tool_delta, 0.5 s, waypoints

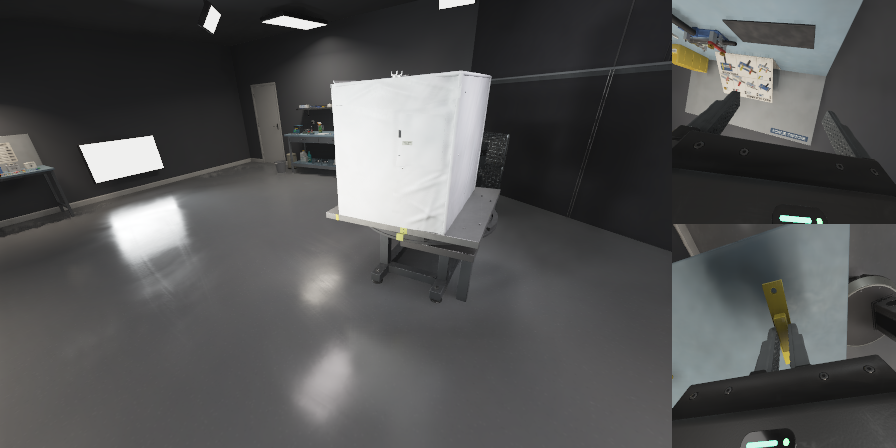R -769 678 -563, 0 100 0, 57 0 82, 13. L 179 475 -937, -71 45 -54, 61 0 -79, 110. Base. Camera 746, -3 41 91, 100 6 0

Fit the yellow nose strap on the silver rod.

R454483497500500479487 L500500500 B500500500
